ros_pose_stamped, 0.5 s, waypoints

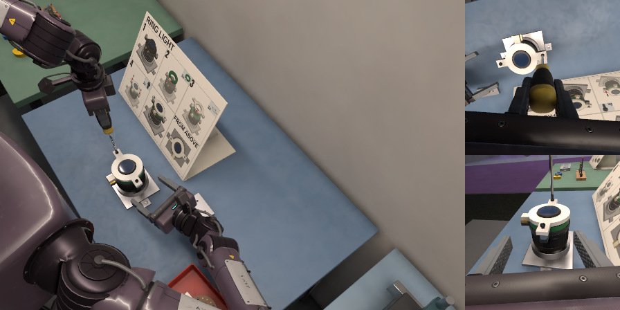R 322 -28 989, 1 98 -21, 100 -1 0, 84. L 349 129 1151, 0 1 -100, 50 87 0, 28. Base. Camera 73 -474 1937, 43 32 -85, 64 -77 4
right_pose: {position: {x: 0.3216, y: -0.0278, z: 0.9894}, orientation: {x: -0.552, y: -0.547, z: -0.446, w: 0.444}}
right_gripper: {position: 0.0844}
left_pose: {position: {x: 0.3491, y: 0.1294, z: 1.1510}, orientation: {x: -0.256, y: -0.967, z: -0.003, w: 0.002}}
left_gripper: {position: 0.0284}
base: {forward: 0.0000, left: 0.0000, turn_left: 0.000}

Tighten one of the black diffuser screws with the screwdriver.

right_pose: {position: {x: 0.3218, y: -0.0279, z: 0.9894}, orientation: {x: -0.552, y: -0.547, z: -0.446, w: 0.444}}
left_pose: {position: {x: 0.3482, y: 0.1300, z: 1.1466}, orientation: {x: -0.386, y: -0.923, z: 0.001, w: 0.002}}
left_gripper: {position: 0.0000}
base: {forward: 0.0000, left: -0.0001, turn_left: 0.000}
